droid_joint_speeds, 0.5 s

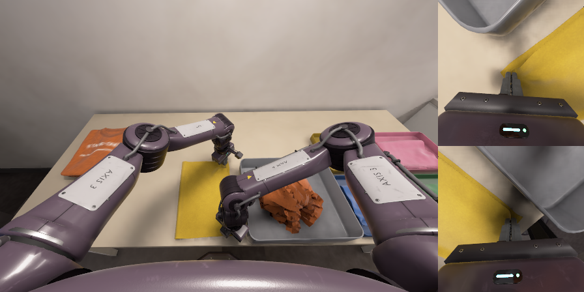R joints 79 16 -119 115 -65 -23 49, 270 -53 22, 0 0 -100, -67 -74 0, 2. L joints 77 -7 -114 39 -59 9 10, 582 -37 22, 7 -8 -99, -74 66 -11, 2. Torso joints 787. Base. Head 0 50. Camera 132 -15 697, 64 1 -77, 0 -100 -1

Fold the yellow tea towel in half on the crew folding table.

[0.00, 0.00, 0.00, 0.00, 0.00, 0.00, 0.00, 1.00, 0.00, 0.02, 0.01, 0.03, 0.00, -0.01, 0.00, 1.00, 0.000, 0.000, 0.000, 0.000, 0.00, 0.00]
